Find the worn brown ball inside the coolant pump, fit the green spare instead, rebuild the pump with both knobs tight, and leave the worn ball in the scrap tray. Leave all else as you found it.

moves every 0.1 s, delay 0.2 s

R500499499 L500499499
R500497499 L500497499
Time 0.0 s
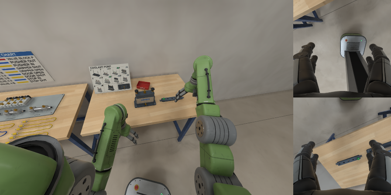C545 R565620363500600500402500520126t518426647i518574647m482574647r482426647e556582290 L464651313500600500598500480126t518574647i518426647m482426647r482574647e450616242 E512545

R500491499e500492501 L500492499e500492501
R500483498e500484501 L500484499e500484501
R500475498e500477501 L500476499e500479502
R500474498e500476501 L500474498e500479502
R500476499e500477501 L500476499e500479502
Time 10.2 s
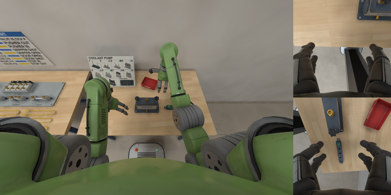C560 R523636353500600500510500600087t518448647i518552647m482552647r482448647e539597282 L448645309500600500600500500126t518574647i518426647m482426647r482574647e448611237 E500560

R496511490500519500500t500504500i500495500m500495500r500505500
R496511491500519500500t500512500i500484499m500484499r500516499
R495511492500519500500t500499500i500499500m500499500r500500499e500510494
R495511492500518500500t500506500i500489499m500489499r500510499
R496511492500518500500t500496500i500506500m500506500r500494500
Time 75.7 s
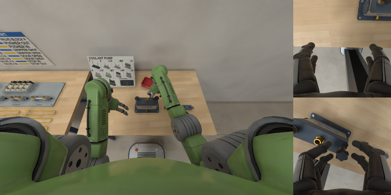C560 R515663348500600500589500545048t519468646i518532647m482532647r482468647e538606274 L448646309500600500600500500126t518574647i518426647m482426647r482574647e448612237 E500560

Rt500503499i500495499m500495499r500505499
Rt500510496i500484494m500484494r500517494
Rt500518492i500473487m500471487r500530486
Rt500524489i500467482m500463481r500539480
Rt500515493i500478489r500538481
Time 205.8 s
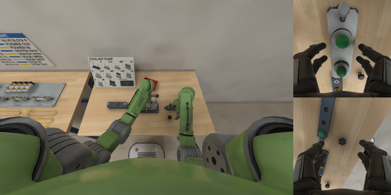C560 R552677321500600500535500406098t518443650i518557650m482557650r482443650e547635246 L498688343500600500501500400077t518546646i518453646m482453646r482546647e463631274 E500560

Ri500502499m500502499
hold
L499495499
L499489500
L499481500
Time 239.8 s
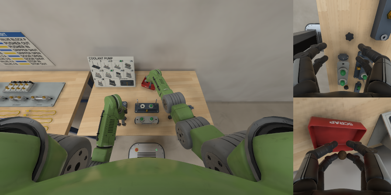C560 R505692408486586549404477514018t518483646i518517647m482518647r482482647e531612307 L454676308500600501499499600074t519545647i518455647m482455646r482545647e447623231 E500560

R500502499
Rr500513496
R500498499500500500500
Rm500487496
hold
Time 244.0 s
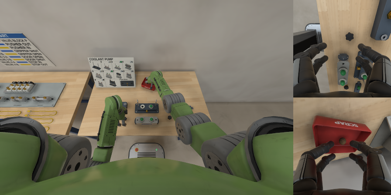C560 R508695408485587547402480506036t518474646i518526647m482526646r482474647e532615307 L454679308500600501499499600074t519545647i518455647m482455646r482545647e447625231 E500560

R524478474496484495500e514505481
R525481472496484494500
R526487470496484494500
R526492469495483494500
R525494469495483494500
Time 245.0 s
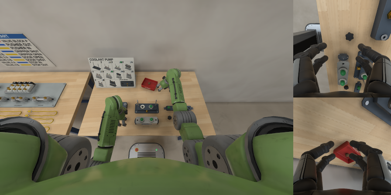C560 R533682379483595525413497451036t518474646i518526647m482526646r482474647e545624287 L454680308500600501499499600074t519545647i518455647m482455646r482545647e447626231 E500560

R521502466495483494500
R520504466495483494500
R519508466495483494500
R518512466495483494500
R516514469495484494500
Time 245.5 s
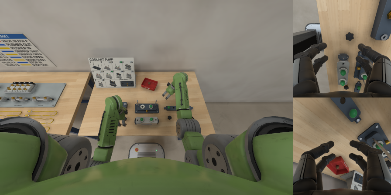C560 R544683361488598513432501427036t518474646i518526647m482526646r482474647e548625277 L454680308500600501499499600074t519545647i518455647m482455646r482545647e447626232 E500560

R513515472496485494500
R510517476496487495500
R508517480497488495500
R506517485497490496500
R503516490498492497500
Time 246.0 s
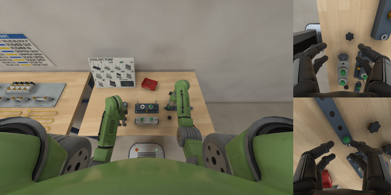C560 R552691346495600503455501411036t518474646i518526647m482526646r482474647e548629268 L454680308500600501499499600074t519545647i518455647m482455646r482545647e447626232 E500560

R501513494499494498500
R500509497499496498500
R499504498
R499501499
hold
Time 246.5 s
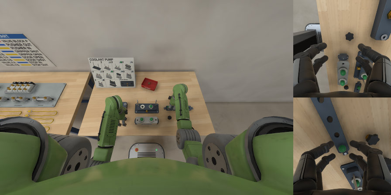C560 R553698342500600499466499406036t518474646i518526647m482526646r482474647e548631265 L454680308500600501499499600074t519545647i518455647m482455646r482545647e447626232 E500560

hold
R500502499e500507500 Le500505501
R500505499i500499500r500501500
R500509499t500501500
R500510500
R500513499
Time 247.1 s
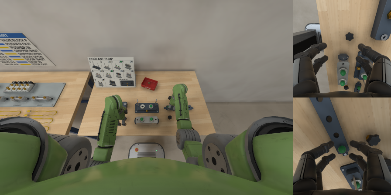C560 R553698342500600500466500406036t518474646i518526647m482526646r482474647e548632265 L454678308500600501499499600074t519545647i518455647m482455646r482545647e447626232 E500560

R499514499
R499511499m500499500
R499508499
hold
hold
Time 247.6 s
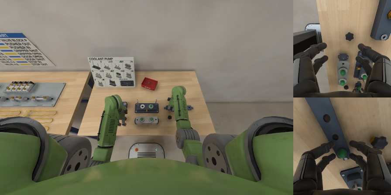C560 R553704342500600499466499406034t518475646i518525647m482526646r482475646e548633266 L454678308500600501499499600074t519545647i518455647m482455646r482545647e447626232 E500560

hold
R500500499t500501500i500498500m500499500r500502500
R501500499t500505499i500491498m500492498r500508498
R501500499t500501500i500498500m500499500r500502500
Rt500506499i500491498m500492498r500509498
Rt500501501i500500501m500501501r500500501
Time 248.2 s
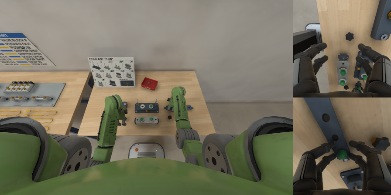C560 R553705342500600500466500406030t518476646i518523646m482523646r482477646e548633266 L454678308500600501499499600074t519545647i518455647m482455646r482545647e447626232 E500560

Rt500503501i500498501m500498501r500503501
Rt500499500i500500501m500500501r500501500
Rt500505498i500492497m500492498r500508497
Rt500510496i500485494m500485495r500515494
Rt500512496i500483493m500482493r500518493
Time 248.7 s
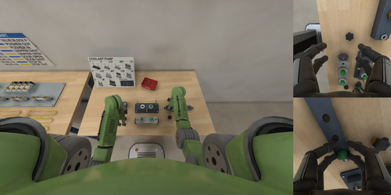C560 R553705342500600500466500406022t518480647i518519647m482520646r482481647e548633266 L454678308500600501499499600074t519545647i518455647m482455646r482545647e447626232 E500560

Rt500508497i500489495
Rt500502499i500496499
Rt500492504i500514506m500499501r500500501
hold
Rm500498501r500501501
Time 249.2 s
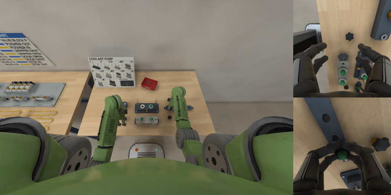C560 R553706342500600500466500406000t518490643i518504641m482519646r482482645e548633266 L454678308500600501499499600074t519545647i518455647m482455646r482545647e447626232 E500560

Rm500497500
hold
Rm500496499r500503500
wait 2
R501497499m500495499r500504499
R501494500
R501491500m500495499
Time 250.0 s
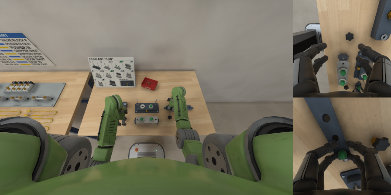C560 R553705342500600500466500406018t518483647i518517646m482519647r482481648e548633266 L454678308500600501499499600074t519545647i518455647m482455646r482545647e447626232 E500560

R500488499r500505498
R500486498m500495498
R500486498m500494498
R500488499r500506498
R500492499
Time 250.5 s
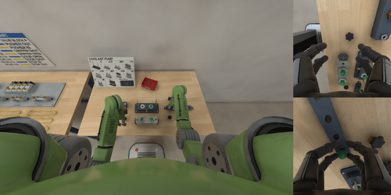C560 R553701342500600500466500406018t518483647i518517646m482519647r482481647e548632265 L454678308500600501499499600074t519545647i518455647m482455646r482545647e447626232 E500560

R500495500m500494498
R500498499r500507498
Rm500493498
hold
Rm500493497r500508497
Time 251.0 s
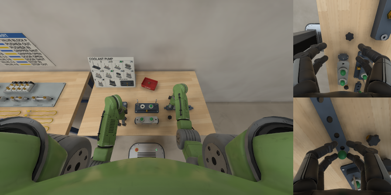C560 R553697342500600500466500406018t518483647i518517646m482519647r482481647e548632265 L454678308500600501499499600074t519545647i518455647m482455646r482545647e447626232 E500560

R499495499
R499490499
R499484500
R500479500r500508497
R499473499m500492497
R497467499
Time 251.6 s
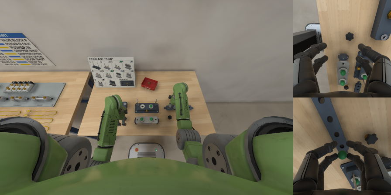C560 R553693342500600500466500406018t518483647i518517646m482519647r482481647e548631265 L454678308500600501499499600074t519545647i518455647m482455646r482545647e447626232 E500560

R495463498m500491497
R493460498m500491498r500509498
R487459499
R480459502
R472465504m500490497r500509497
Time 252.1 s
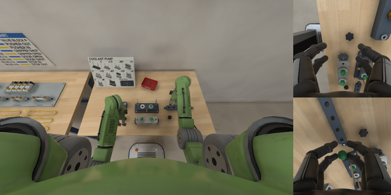C560 R551676342500600500466500406019t518483647i518517646m482519646r482482647e548625265 L454678308500600501499499600074t519545647i518455647m482455646r482545647e447626232 E500560

R465473503
R459480501
R455486500r500510497
R453492500
R453498500m500489497r500510496
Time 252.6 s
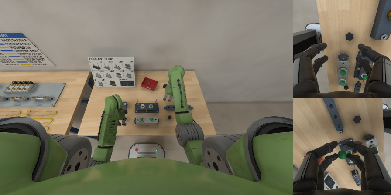C560 R535659343500600500466500406019t518483647i518517646m482519647r482482647e544616269 L454678308500600501499499600074t519545647i518455647m482455646r482545647e447626232 E500560

R456504500
R458510499
R459516497m500489496
R462521496
R469529495
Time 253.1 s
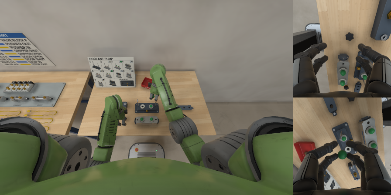C560 R511660344501600499466500406019t518483647i518517646m482519647r482482647e537613273 L454678308500600501499499600074t519545647i518455647m482455646r482545647e447626232 E500560

R476535495m500489496
R485535496r500511496
R491532496m500489496
R496528498
R498523499
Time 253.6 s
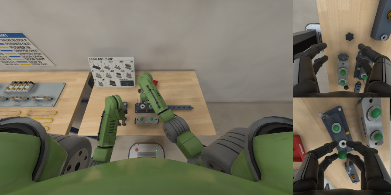C560 R496675342501600499466499406019t518483647i518517646m482518647r482481647e531619275 L454678308500600501499499600074t519545647i518455647m482455646r482545647e447626232 E500560

R499516499r500512496
R499511498
Rm500488495
hold
hold
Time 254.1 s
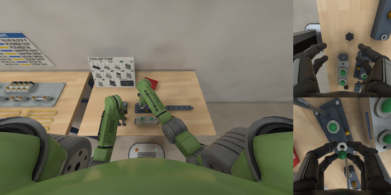C560 R494687341500600499466499406019t518483647i518517646m482518647r482482647e531623274 L454678308500600501499499600074t519545647i518455647m482455646r482545647e447626232 E500560

hold
hold
R501502499r500513496
R500504500m500488496
R499507500
R499509500
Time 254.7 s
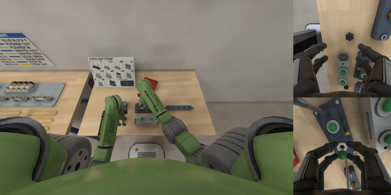C560 R494687341500600500466500406019t518483647i518517646m482518646r482482647e531623274 L454678308500600501499499600074t519545647i518455647m482455646r482545647e447626232 E500560

R499511500
R499511500
R499511499r500514496
R499510499m500487496
R500510499
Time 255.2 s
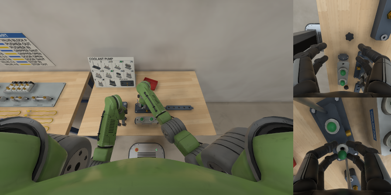C560 R493692342500600499466499406019t518483647i518517646m482518646r482482647e530624275 L454678308500600501499499600074t519545647i518455647m482455646r482545647e447626232 E500560

R500509499
R501507499
R500504500r500513495
Rm500486495
hold
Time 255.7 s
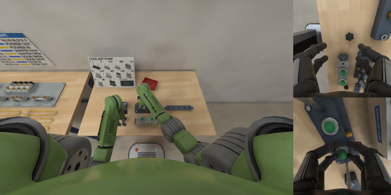C560 R492698342500600499466499406019t518483647i518517646m482519647r482482647e530626276 L454678308500600501499499600074t519545647i518455647m482455646r482545647e447626232 E500560

hold
Rt500494500i500506500m500492496r500508495
Rt500492500i500508500m500495496r500504496
Rm500496496r500503496
Rm500497497r500502497
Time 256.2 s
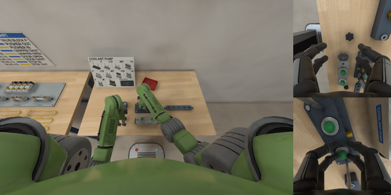C560 R492698342500600500466500406021t518481647i518518647m482519647r482482647e530626276 L454678308500600501499499600074t519545647i518455647m482455646r482545647e447626232 E500560

Rm500498498r500501498
Rm500499499r500500499
Rm500501500r500500501
Rm500501501r500499501
Rm500502501r500499501
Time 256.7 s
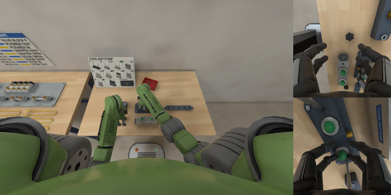C560 R492698342500600500466500406034t518475647i518525647m482519644r482480644e530626276 L454678308500600501499499600074t519545647i518455647m482455646r482545647e447626232 E500560

Rm500504502r500497501
Rm500504502r500496502
R501499499t500499500i500501500m500505501r500495501
R501498499
R501495498500499500500r500498500
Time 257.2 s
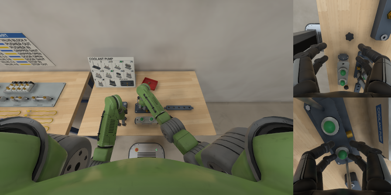C560 R492698342500600500466500406034t518475647i518525647m482523646r482477646e530626276 L454678308500600501499499600074t519545647i518455647m482455646r482545647e447626232 E500560

R501491498500498500500
R501484497500497500500t500499500i500501500m500501500r500499500
R501477495500497500500
R502471490500496500500t500495500i500505500m500505500r500495500
R505468483500494500500t500496500
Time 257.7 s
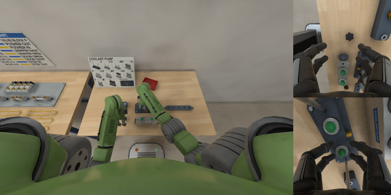C560 R493694342500600500468500405036t518474647i518526647m482526646r482474646e530625275 L454678308500600501499499600074t519545647i518455647m482455646r482545647e447626232 E500560

R508468476500493500500t500495500i500505500m500505500r500495500e509498481 L504499499
R511472470499493500500t500495500i500505500m500505500r500495500 L510498499
R514480465499493500500t500495500i500505500m500505500r500495500 L520497499
R517488462499493499500t500494500i500506500m500506500r500494500 L530495500
R521497462499493499500t500496500 L537496501
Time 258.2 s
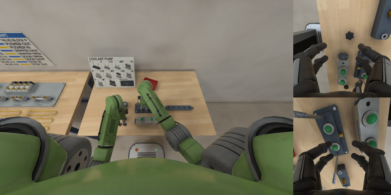C560 R496678332500600501478501402049t518467647i518532647m482532646r482468646e535623266 L456678308500600501499499600074t519545647i518455647m482455646r482545647e447626232 E500560

R524506464499493500500t500494500i500507500m500507500r500493500 L541499503
R526516471499493500500t500496500i500505500m500505500r500495500 L540506503
R525525479499493499500t500494500i500507500m500507500r500493500 L536515501
R519529487499494499500 L529523501
R512529493499495500500 L519530501
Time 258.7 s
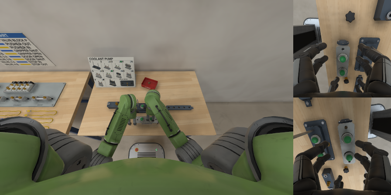C560 R507678314500600501491501400065t518459647i518540647m482541646r482460646e546625248 L474678310499600501499499600074t519545647i518455647m482455646r482545647e445628240 E500560

R506525497500496500500 L510529502
R502519498500497500500 L504523501
R500513499500498500500 L500516500
R500508500 L499511499
R500507500 L499508500
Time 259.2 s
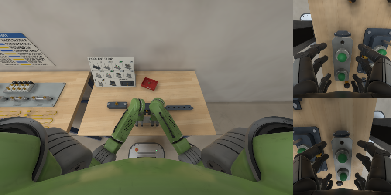C560 R513692310500600499500499400073t518455647i518545647m482545646r482455646e548629242 L484691310500600500499500600074t519545647i518455647m482455646r482545647e447633243 E500560

R500508499 L499509499
R500509499 L500509499
R500507500 L500508500
R500505500 L500505501
hold
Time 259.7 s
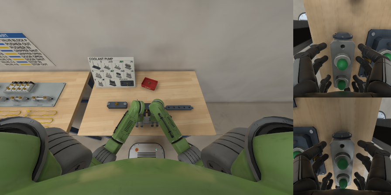C560 R513697311500600499501499400073t518455647i518545647m482545646r482455646e548631243 L484697310500600500499500600074t519545647i518455647m482455646r482545647e446635243 E500560

hold
hold
R499499498t500501500i500498500m500498500r500502500 L499500498i500501500m500501500r500499500
R498499498t500507500i500489500m500489500r500511500 L499501498t500491499i500512499m500513499r500488499
Rt500502500i500498500m500497500r500503500 L499500498t500498500i500502500m500502500r500498500
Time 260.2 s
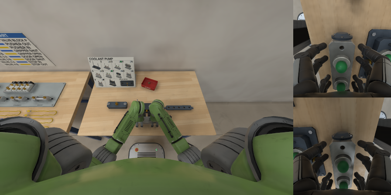C560 R513698311500600500501500400073t518455647i518545647m482545646r482455646e548631243 L484698311500600501499499600074t519545647i518455647m482455646r482545647e447635243 E500560

Rt500507499i500491499m500490499r500510499 Lt500493499i500510499m500510499r500490499
Rt500499500i500503500m500503500r500497500 Lt500502500i500497500m500496500r500503500
Rt500502500i500498500m500498500r500502500 Lt500498500i500502500m500502500r500498500
Rt500505501i500495501m500495501r500504501 Lt500495500i500505500m500504500r500495500
Rt500505500i500495500m500495500r500505500 Lt500495500i500505500m500505500r500495500
Rt500505500i500495500m500495500r500505500 Lt500495500i500505500m500505500r500495500
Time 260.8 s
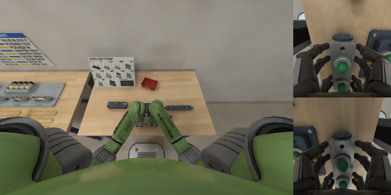C560 R512698311500600500501500400062t518460646i518539647m482538646r482462646e548631243 L483698310500600501499499600063t519540646i518462646m482461646r482539646e446635242 E500560

Rt500502500i500500499m500501500r500499500 L500500499t500495500i500500501m500504500r500501500
Rt500514497i500480495m500480496r500520496 Lt500494499i500509499m500508499r500491499
Rt500528491i500461486m500461486r500539486 Lt500480495i500530491m500528492r500470491
Rt500537485i500449475m500449475r500551475 Lt500467488i500546479m500545481r500453480
Rt500536485 Lt500464485i500550475m500549476r500449475
R499499499
Lt500465486r500451476
Rr500549476
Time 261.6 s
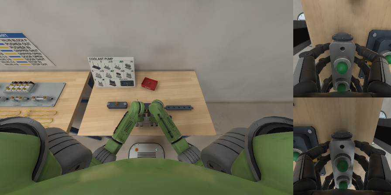C560 R512698311500600499501499400049t518468646i518533646m482533646r482468646e548631243 L483699310500600501499499600049t519533646i518468646m482468646r482533646e446635242 E500560

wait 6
R499498499 L500498499
R499496499 L501496499
R499494498 L501493499
R499491499 L501490500
R499490499 L500489500
R499491499 L501489500
R499491499 L501490499
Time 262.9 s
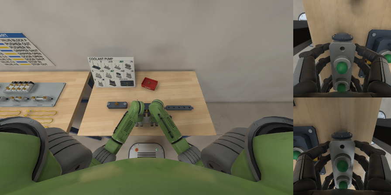C560 R512697310500600499501499400049t518468646i518533646m482533646r482468646e548631242 L483697310500600500499500600049t519533646i518468646m482468646r482533646e446635242 E500560

R499491499 L502491499
R499492499 L502492500
hold
R498496499 L501495499
hold
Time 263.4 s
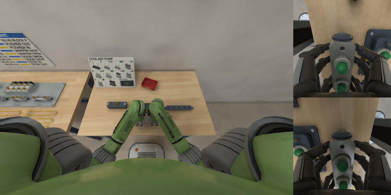C560 R512694310500600499501499400049t518468646i518533646m482533646r482468646e548630242 L483694310500600500499500600049t519533646i518468646m482468646r482533646e446634242 E500560

hold
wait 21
R499494500 L501494500
R499491500 L501491501
R499487500 L501488501
R499484500 L501485500
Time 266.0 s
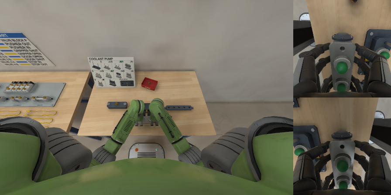C560 R512693310500600499501499400049t518468646i518533646m482533646r482468646e548629242 L483693310500600500499500600049t519533646i518468646m482468646r482533646e446634242 E500560

R499481500 L502482499
R498479500 L502479500
R498475499 L502476499
R498471499 L502474499
R498470500 L502472499
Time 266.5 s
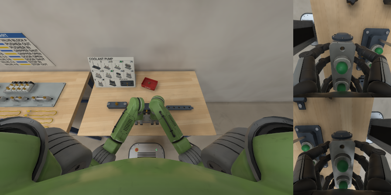C560 R512685310500600499501499400049t518468646i518533646m482533646r482468646e548627243 L483685310500600501499499600049t519533646i518468646m482468646r482533646e447632243 E500560

R499470500 L501471500
R498470501 L501470501
R498471503 L501470503
R498472504 L501471503
R498472505 L501471504
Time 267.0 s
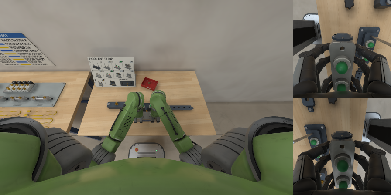C560 R512671311500600500501500400049t518468646i518533646m482533646r482468646e548622244 L483671310500600501499499600049t519533646i518468646m482468646r482533646e447627244 E500560

R499473506 L501472505
R500474508e494491511 L501473506
R500475511 L501475510
R499477515e492494518 L500477515
R499482519 L499479518
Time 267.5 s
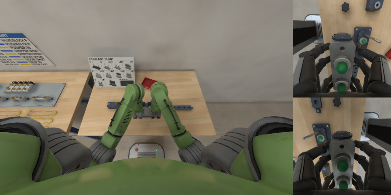C560 R512659314500600499501499400049t518468646i518533646m482533646r482468646e546617248 L483659314500600501499499600049t519533646i518468646m482468646r482533646e449620248 E500560

R499486521 L499483520
R499490520 L500488519
R498493518 L501491517
R499495514 L502493514e506501516
R499496510 L502494511
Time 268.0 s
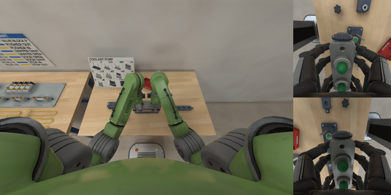C560 R512653325500600499501499400049t518468646i518533646m482533646r482468646e541614257 L483652324500600500499500600049t519533646i518468646m482468646r482533646e453614256 E500560

R499497507 L502495508
R500496505 L502495506
R500498502 L502497503
hold
hold
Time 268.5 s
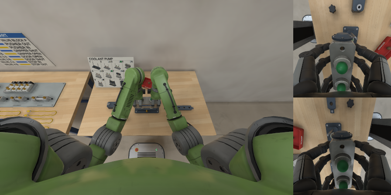C560 R512651330500600499501499400049t518468646i518533646m482533646r482468646e540613262 L483651329500600500499500600049t519533646i518468646m482468646r482533646e455614262 E500560

hold
R499498500 L501496500
R499498502 L502496503
R499498506 L502496506
R499498508 L502497509
R499498509 L502497511
